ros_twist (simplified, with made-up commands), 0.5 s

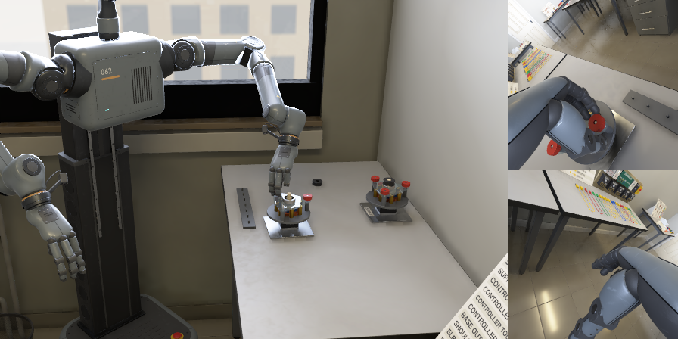R 442 -405 158, 0 0 -100, 100 0 0, 96, tips 17 -13 122, 29 106 123, 6 107 125, -18 107 121. L 458 307 115, -1 2 -100, -50 87 2, 34, tips 17 -21 123, 26 -72 125, 6 -73 125, -13 -40 66. Base. Camera 1541 -895 883, -64 65 -40, 71 71 1

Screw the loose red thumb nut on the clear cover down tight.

right_twist: {linear: {x: 0.000, y: 0.000, z: 0.000}, angular: {x: 0.00, y: 0.00, z: 0.00}}
right_gripper: {position: 0.096}
right_thumb: {thumb_x: 0.000, thumb_y: 0.000, thumb_z: 0.000}
right_index: {index_x: 0.000, index_y: 0.000, index_z: 0.000}
right_middle: {middle_x: 0.000, middle_y: 0.000, middle_z: 0.000}
right_ring: {ring_x: 0.000, ring_y: 0.000, ring_z: 0.000}
left_twist: {linear: {x: 0.000, y: -0.005, z: -0.001}, angular: {x: -0.01, y: 0.01, z: 1.27}}
left_gripper: {position: 0.035}
left_thumb: {thumb_x: 0.000, thumb_y: 0.000, thumb_z: 0.000}
left_index: {index_x: 0.000, index_y: 0.000, index_z: 0.000}
left_middle: {middle_x: 0.000, middle_y: 0.000, middle_z: 0.000}
left_ring: {ring_x: 0.000, ring_y: 0.000, ring_z: 0.000}
cmd_vel: {linear: {x: 0.000, y: 0.000}, angular: {z: 0.000}}
